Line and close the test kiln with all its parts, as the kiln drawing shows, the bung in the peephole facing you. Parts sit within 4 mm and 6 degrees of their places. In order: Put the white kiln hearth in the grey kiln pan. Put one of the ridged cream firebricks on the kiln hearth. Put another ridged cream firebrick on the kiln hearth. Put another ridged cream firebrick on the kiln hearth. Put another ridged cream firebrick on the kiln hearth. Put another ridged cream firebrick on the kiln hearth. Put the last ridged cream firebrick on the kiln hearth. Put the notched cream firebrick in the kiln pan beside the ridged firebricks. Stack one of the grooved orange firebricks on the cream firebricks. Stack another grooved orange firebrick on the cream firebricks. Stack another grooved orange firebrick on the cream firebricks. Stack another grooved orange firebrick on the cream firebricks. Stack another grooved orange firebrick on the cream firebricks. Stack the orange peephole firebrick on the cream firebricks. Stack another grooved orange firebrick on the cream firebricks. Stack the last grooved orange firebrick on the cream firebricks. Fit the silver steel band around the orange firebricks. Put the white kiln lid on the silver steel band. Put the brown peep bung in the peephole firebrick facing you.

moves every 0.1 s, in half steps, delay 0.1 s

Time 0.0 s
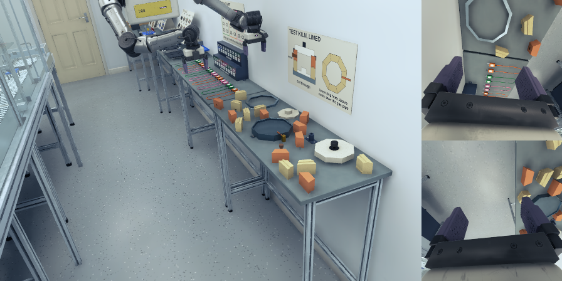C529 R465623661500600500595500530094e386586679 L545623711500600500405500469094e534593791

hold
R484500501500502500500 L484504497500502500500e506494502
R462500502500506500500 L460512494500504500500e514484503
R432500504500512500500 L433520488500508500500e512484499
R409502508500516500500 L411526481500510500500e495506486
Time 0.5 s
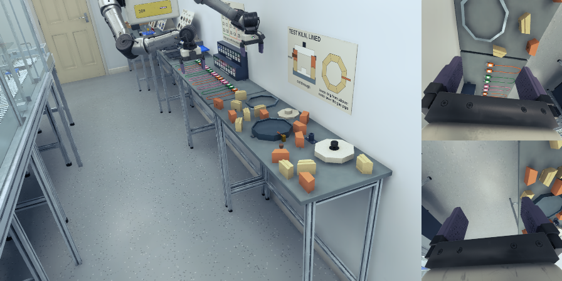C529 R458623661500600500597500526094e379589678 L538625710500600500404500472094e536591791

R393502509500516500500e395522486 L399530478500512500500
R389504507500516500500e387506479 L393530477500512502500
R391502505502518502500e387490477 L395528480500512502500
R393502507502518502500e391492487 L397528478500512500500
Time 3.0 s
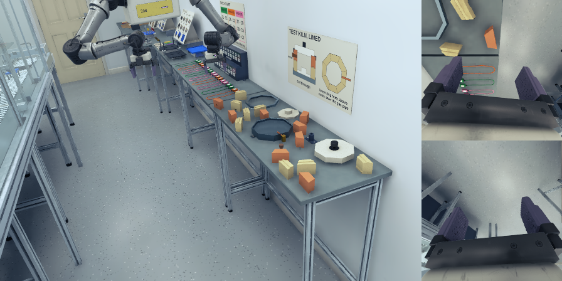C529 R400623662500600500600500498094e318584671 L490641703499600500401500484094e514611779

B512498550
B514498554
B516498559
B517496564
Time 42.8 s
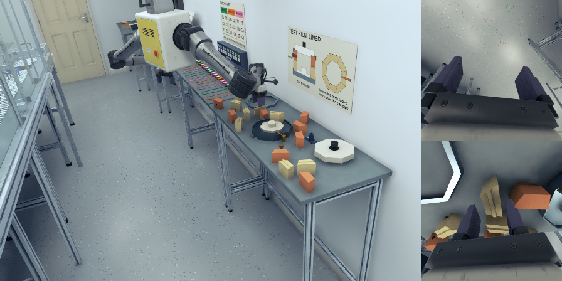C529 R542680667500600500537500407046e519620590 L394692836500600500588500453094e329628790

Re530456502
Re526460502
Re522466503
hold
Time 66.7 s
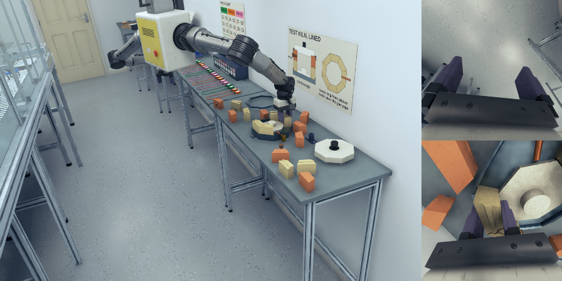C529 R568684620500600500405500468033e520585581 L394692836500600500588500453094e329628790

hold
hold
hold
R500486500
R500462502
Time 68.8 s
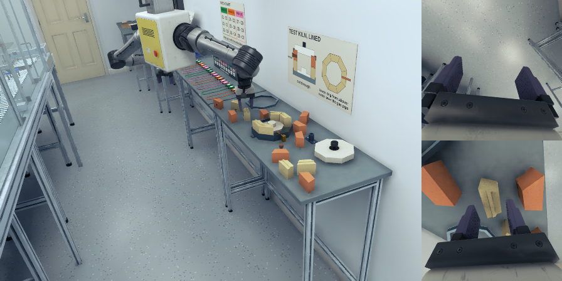C529 R525680658500600500400500496048e524597585 L394692836500600500588500453094e329628790

hold
R500498500500500500494
hold
hold
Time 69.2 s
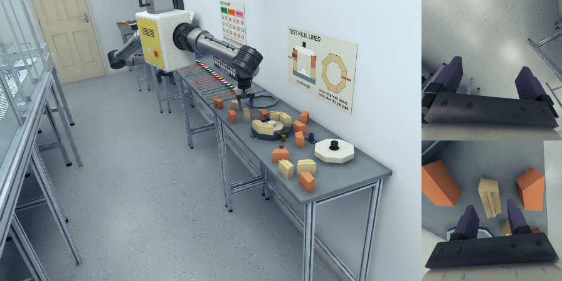C529 R525679658500600500400500496051e524597585 L394692836500600500588500453094e329628790

hold
hold
R500512500
R500526500
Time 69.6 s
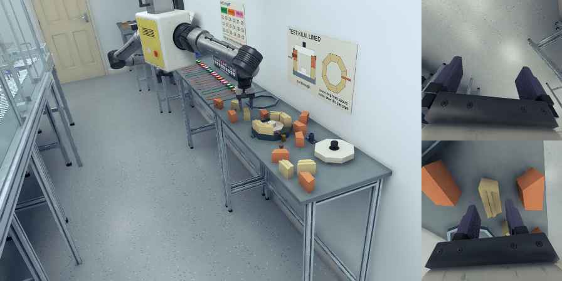C529 R525679658501600500400500496045e524597585 L394692836500600500588500453094e329628790

R500536500e507518510
R500538500500500500491
R500532500
R496522500
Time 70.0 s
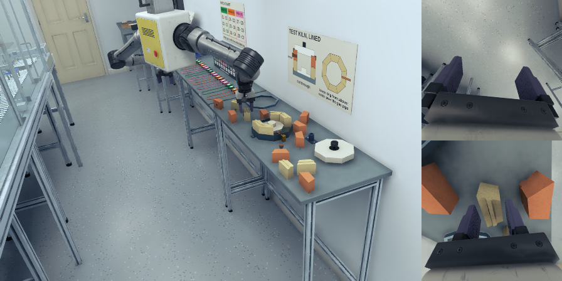C529 R525686658501600500400501496045e525600587 L394692836500600500588500453094e329628790

R498510500
hold
hold
R500500500500500502485
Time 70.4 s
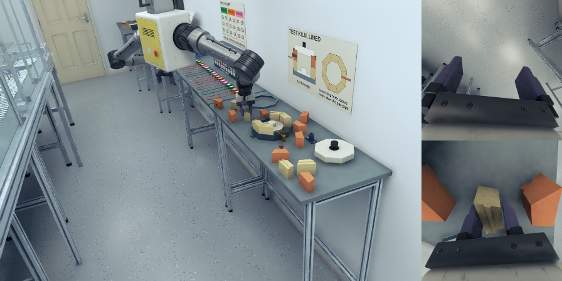C529 R525689658501600500400501496036e525602588 L394692836500600500588500453094e329628790

hold
hold
hold
R500496500
R500474500
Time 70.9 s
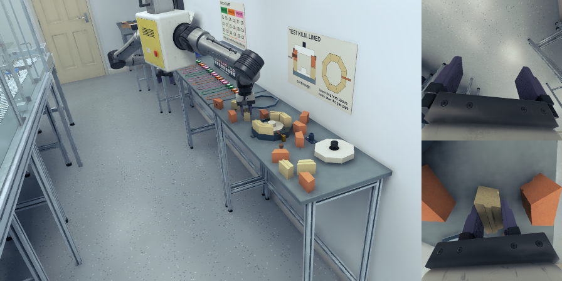C529 R525689658500600500400500496031e525602588 L394692836500600500588500453094e329628790

R500450500500498498500
R504436498500494500500
R506436494500490500500
R504456492500486500500
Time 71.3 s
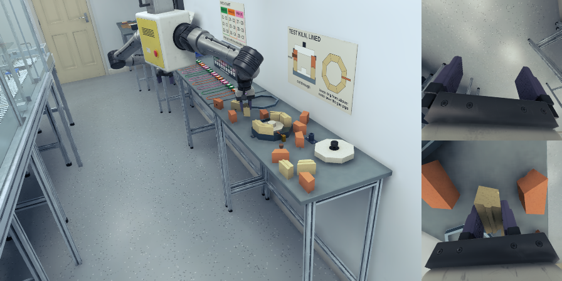C529 R525680658500600500400500494031e524597586 L394692836500600500588500453094e329628790

R504480494500486500500
hold
R502500498500498500500
R500500498
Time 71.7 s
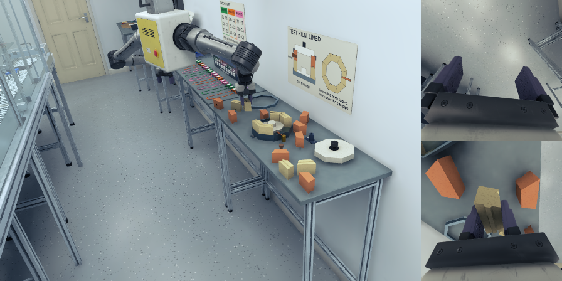C529 R526674657500600500401500486031e523592584 L394692836500600500588500453094e329628790

hold
R500500500500498500500
R504498496500490500500
R508496493500482500500
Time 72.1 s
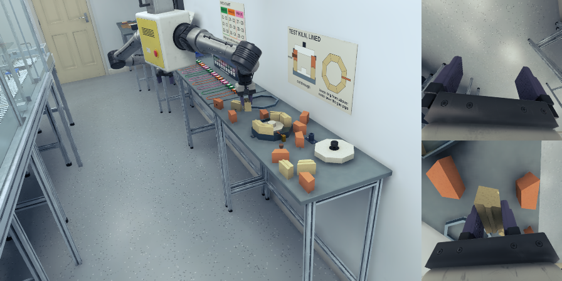C529 R526674657500600500401500485031e523592584 L394692836500600500588500453094e329628790

R511494487500474500500
R513492485500468500500
R515492483500464500500
R515492481500464500500
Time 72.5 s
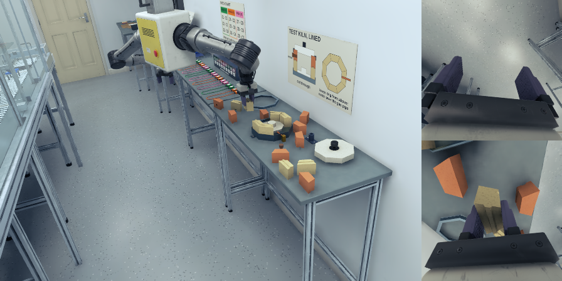C529 R528673654500600500407500464031e521588582 L394692836500600500588500453094e329628790

R515492481500464500500
R515490481500464500500
R515490481500464500500
R515492481500464500500
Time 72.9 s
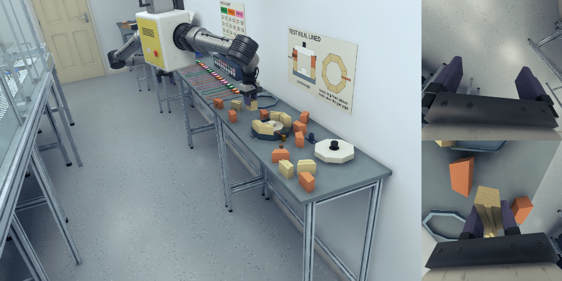C529 R531671651500600500418500443031e519584581 L394692836500600500588500453094e329628790

R513494483500462500500
R513492483500462500500
R513490481500464500500
R515490481500464500500
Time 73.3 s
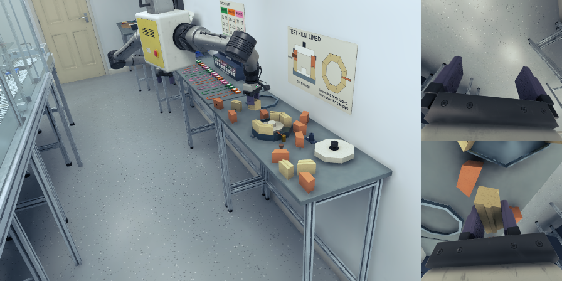C529 R534670647500600500437500423031e517580580 L394692836500600500588500453094e329628790

R515492483500464500500
R515492483500464500500
R515492483500464500500
R515492483500464500500
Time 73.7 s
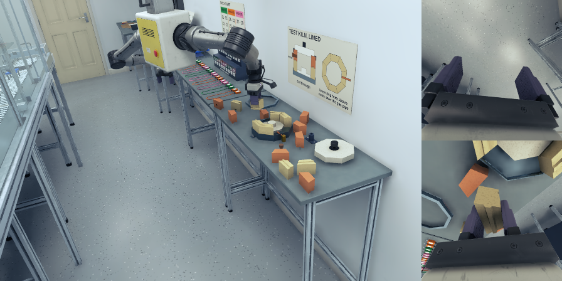C529 R537668643500600500460500408031e516576579 L394692836500600500588500453094e329628790

R515492483500464500500
R515492481500464500500
R515492481500462500500e488492495
R515492483500462500500
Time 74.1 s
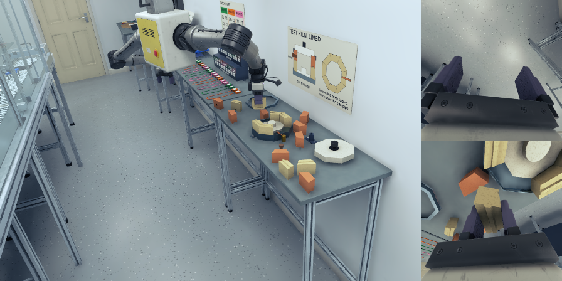C529 R540666639500600500486500401031e514573578 L394692836500600500588500453094e329628790

R515494483500464500500
R515496481500464500500
R513498483500466500500
R511498485500470500500
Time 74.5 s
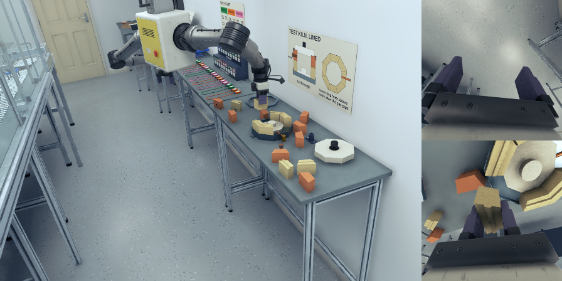C529 R544665635500600500517500401031e512570577 L394692836500600500588500453094e329628790

R509502489500478500500
R506506492500484500500
R504518496
R502526498
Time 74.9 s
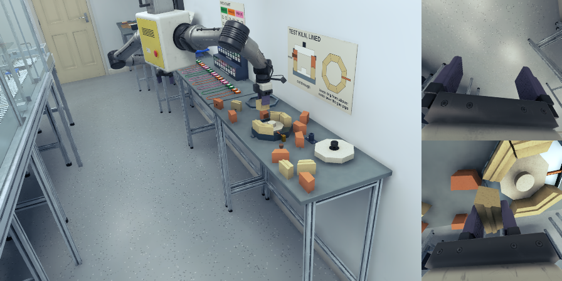C529 R545666633500600500531500405031e512570577 L394692836500600500588500453094e329628790

R500530498
R500530498
R500530496
R502528496
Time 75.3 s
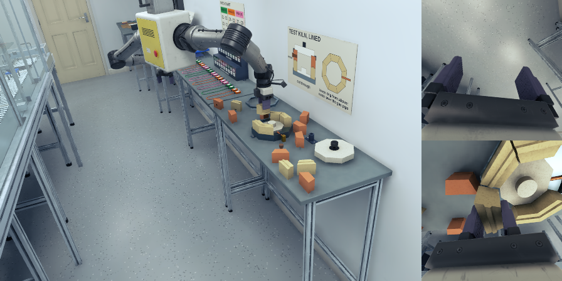C529 R545672632500600500532500405031e514573578 L394692836500600500588500453094e329628790

R502528496
R504528496
R502524498
R500520498
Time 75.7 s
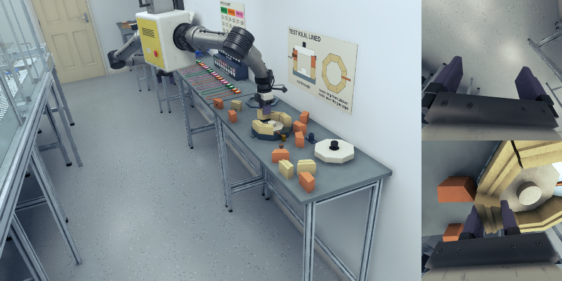C529 R546678632500600500532500405031e516577579 L394692836500600500588500453094e329628790

R498518500
R498518502
R498520502500498500500
R500524502
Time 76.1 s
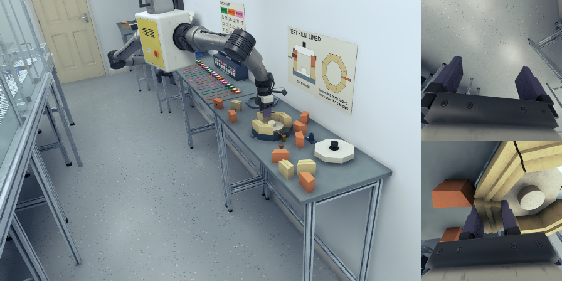C529 R546681632500600499531499405031e517579579 L394692836500600500588500453094e329628790

R500524502
hold
hold
hold
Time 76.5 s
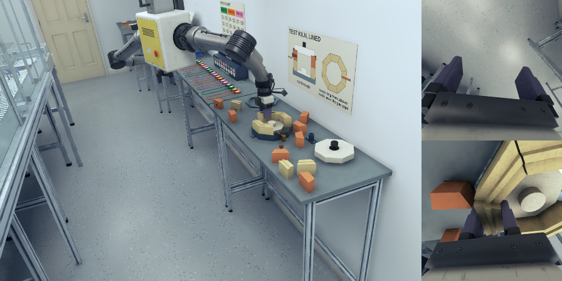C529 R546682632500600499532499405032e517580580 L395692836500600500588500453094e329628790

R498510502
R498500500
R498494500
R498490500
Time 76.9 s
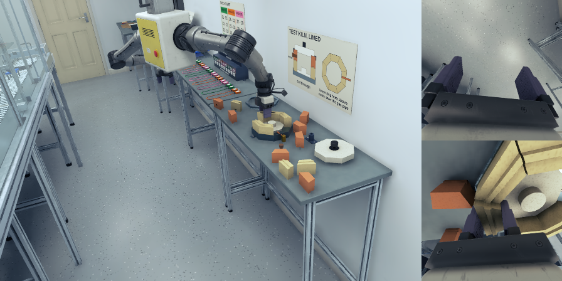C529 R546682632500600499532500405032e517580579 L394692836500600500588500453094e329629790

hold
hold
hold
R496500500502502500500
R492500500
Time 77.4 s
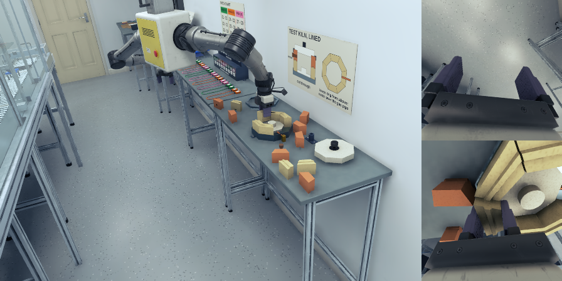C529 R546681632500600500532500405032e517579579 L394692836500600500588500453094e329628790

R494508500
R498516500
R500520500
R498518500
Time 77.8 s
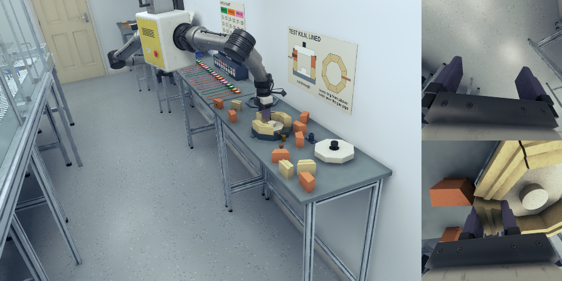C529 R545683631500600501531500405032e517580579 L395692836500600500588500453094e329628790

R498512500
R498504500500500500500
hold
hold
